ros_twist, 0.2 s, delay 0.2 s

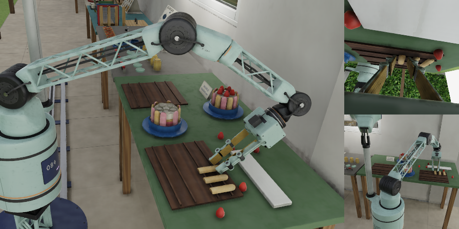R 825 -8 41, -65 -40 -64, 53 -85 0, 42. Base. Camera 837 -995 743, -17 86 -47, 97 23 7

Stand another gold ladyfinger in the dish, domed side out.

twist: {linear: {x: 0.000, y: 0.000, z: 0.000}, angular: {x: 0.00, y: 0.00, z: 0.00}}
gripper: {position: 0.021}
cmd_vel: {linear: {x: 0.000, y: 0.000}, angular: {z: 0.00}}
